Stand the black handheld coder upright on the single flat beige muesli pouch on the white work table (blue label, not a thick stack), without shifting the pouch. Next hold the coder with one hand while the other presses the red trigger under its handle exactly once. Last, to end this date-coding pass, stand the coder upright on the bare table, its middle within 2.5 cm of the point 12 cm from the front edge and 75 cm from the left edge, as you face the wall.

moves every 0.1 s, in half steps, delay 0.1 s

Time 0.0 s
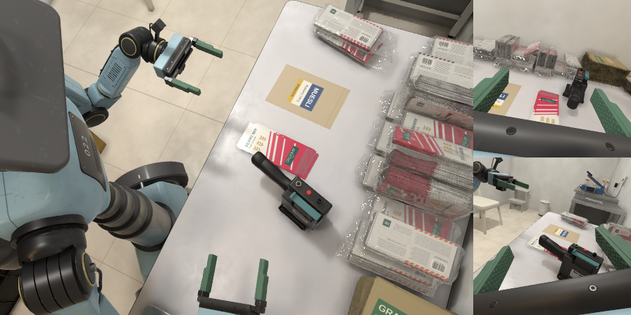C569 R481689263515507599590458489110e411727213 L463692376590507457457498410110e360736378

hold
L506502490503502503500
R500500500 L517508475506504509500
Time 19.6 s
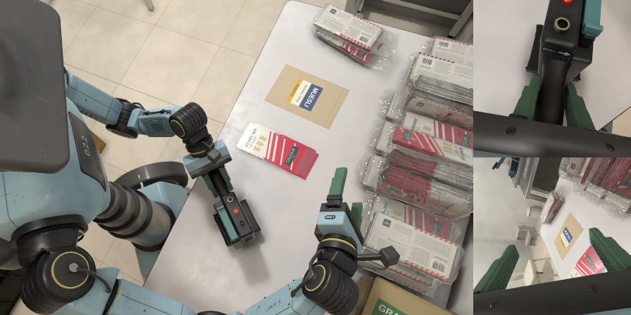C569 R538682296530539587540578452095e466703222 L467731309530573439411500455032e392732365

L500504500495498497500
L500506500
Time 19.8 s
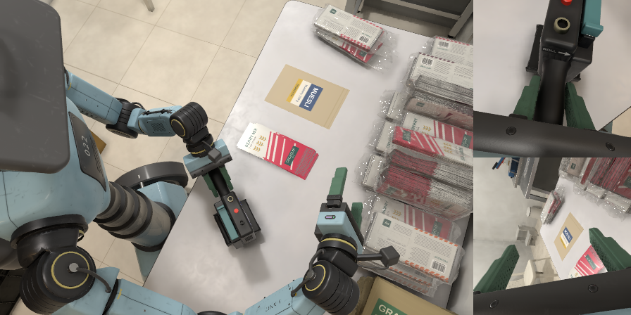C569 R538682296530539587540578452095e466703222 L467732309531572439411500455032e391732365

L498506500
L500506500
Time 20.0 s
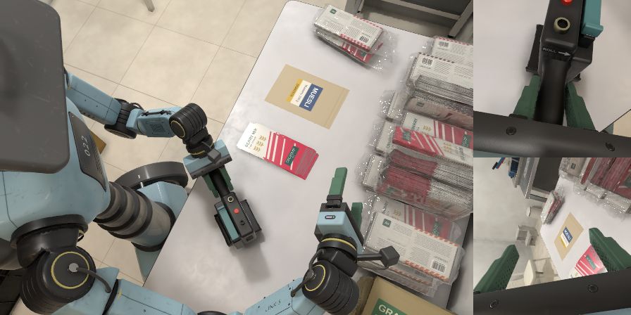C569 R538682296530539587540578452095e466703222 L467733309531572439411500455032e391733365

L500506498e497500507
L500504498
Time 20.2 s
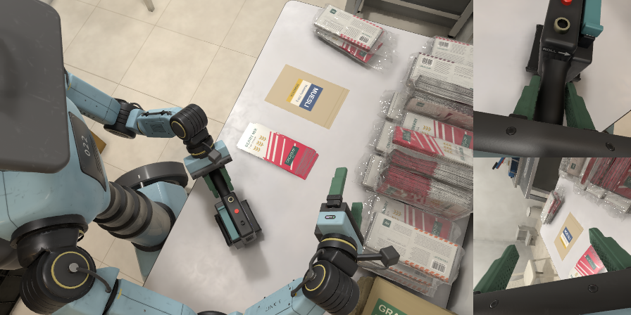C569 R538682296530539587540578452095e466703222 L467734309531572439411500455032e390733366

L498504500
L498506500
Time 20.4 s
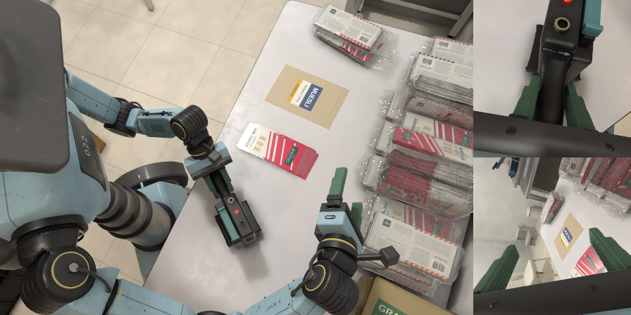C569 R538682296530539587540578452095e466703222 L467735309531572439411500455032e390733366

L500506500
L500506500
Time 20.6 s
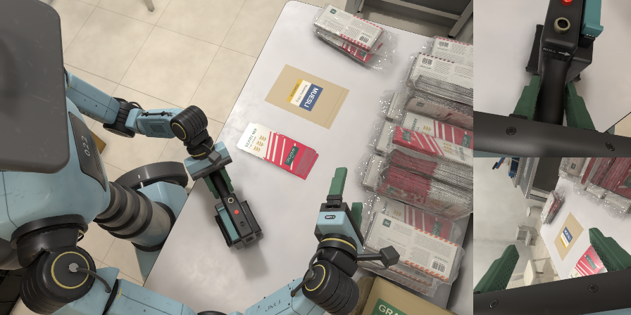C569 R538682296530539587540578452095e466703222 L467735309532572438411500455032e389733366

L500498500498500499500
hold
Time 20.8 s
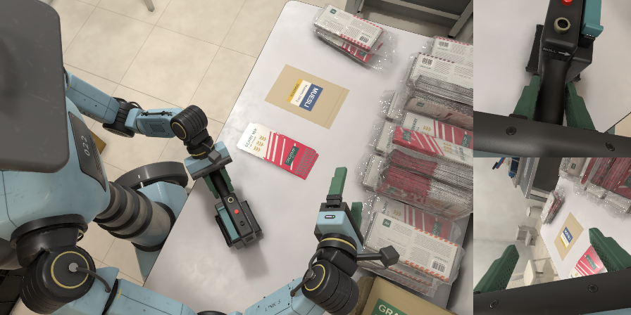C569 R538682296530539587540578452095e466703222 L467735309532571438411500455032e389733366

hold
hold
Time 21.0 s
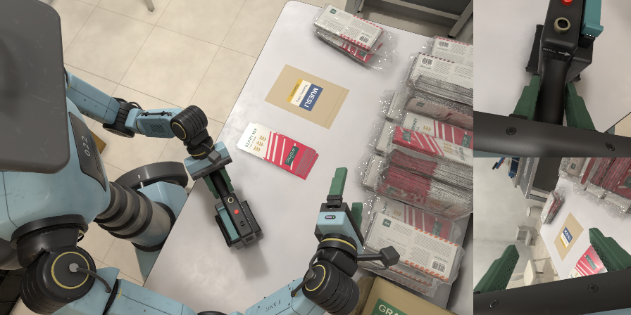C569 R538682296530539587540578452095e466703222 L467735309532572438411500455032e389733366

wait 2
L502500500502500500540
L502500500502500500540
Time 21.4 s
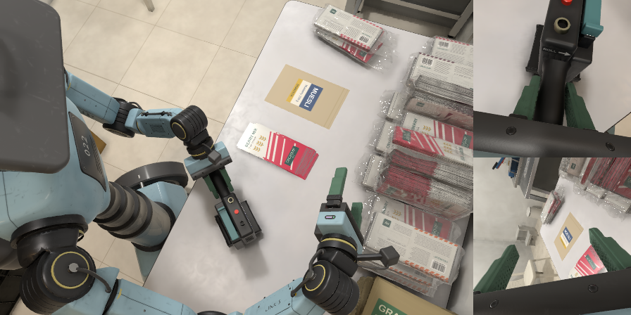C569 R538682296530539587540578452095e466703222 L467735309532572438411500455032e390733366

L500500500500500500540
L500502500498500499540
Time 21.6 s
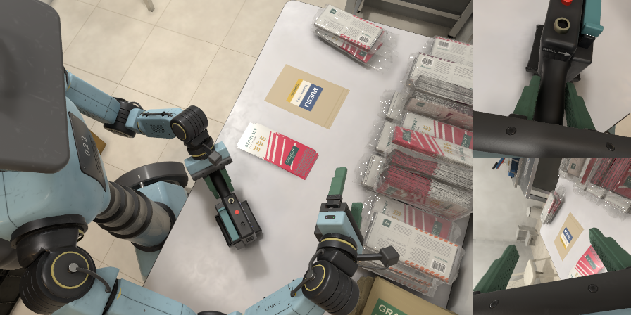C569 R538682296530539587540578452095e466703222 L467735309531573439411500455032e390733366

L500500500500500498540
L500502500500500500540
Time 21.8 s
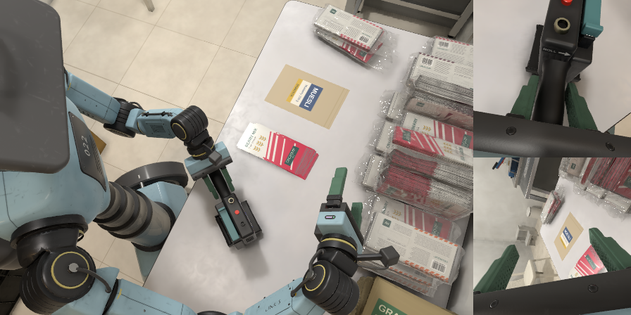C569 R538682296530539587540578452095e466703222 L467735309532572439411501455050e390733366

L500500500500500500532
hold
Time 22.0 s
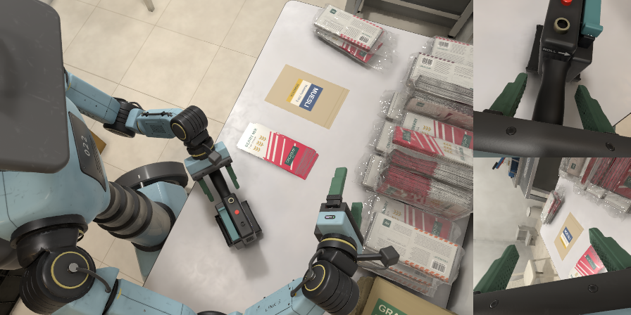C569 R538682296530539587540578452095e466703222 L467735309532572439411501455079e390733366

hold
hold
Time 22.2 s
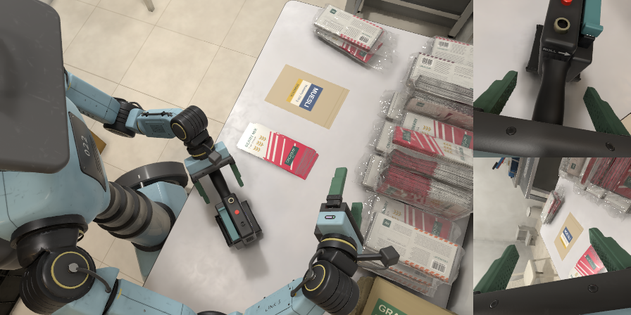C569 R538682296530539587540578452095e466703222 L467735309532572439411501455089e390733366

L500498500
L499490502
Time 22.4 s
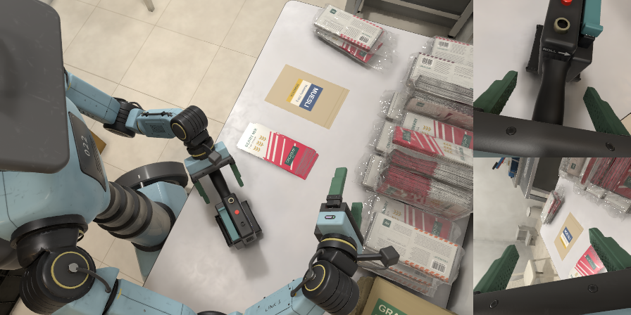C569 R538682296530539587540578452095e466703222 L467735309532572439411501455089e390733366

L497476505
L497458507
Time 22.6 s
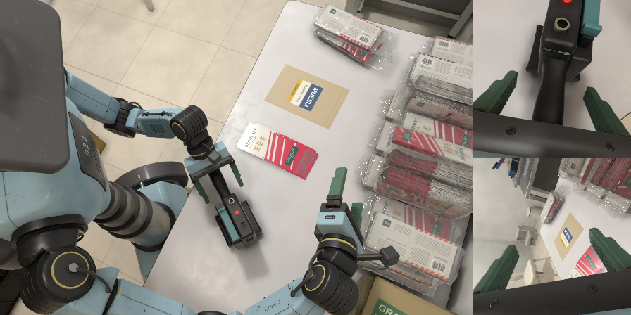C569 R538682296530539587540578452095e466703222 L467733310532572439411501455089e391733366

L498442509
L505428511498500499500
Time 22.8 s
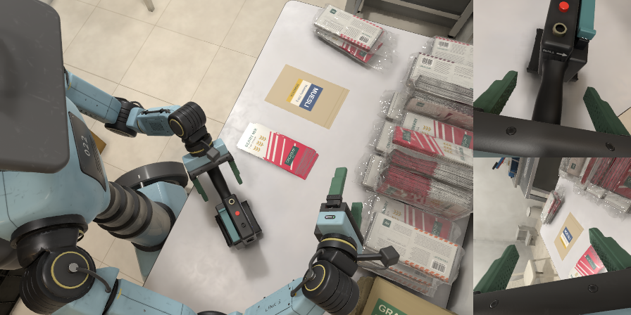C569 R538682296530539587540578452095e466703222 L467728310532572439411501455089e394731366

L516422517493500497500
L532424523491500496500
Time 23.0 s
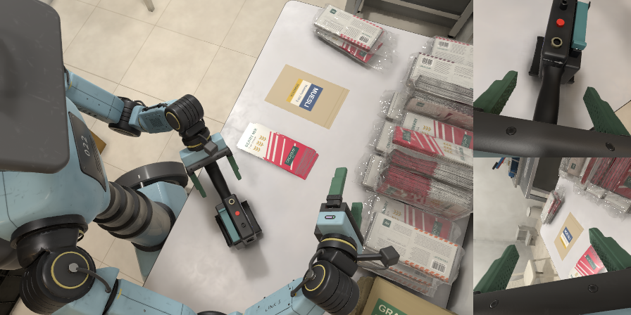C569 R538682296530539587540578452095e466703222 L467722311532572438411501454089e396731365

L541432525489500496500
L541440525489502496500e548472511
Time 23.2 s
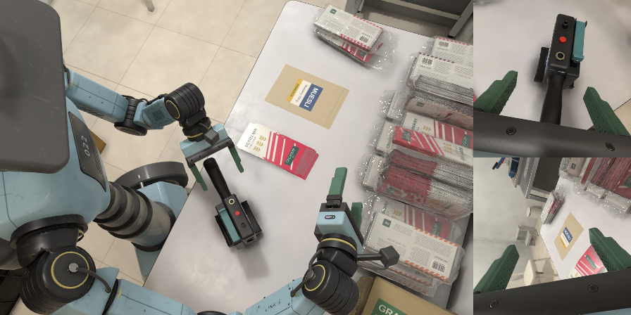C569 R538682296530539587540578452095e466703222 L471712315534568435411500454089e404727365

L536446522491502496500
L529458520493500496500
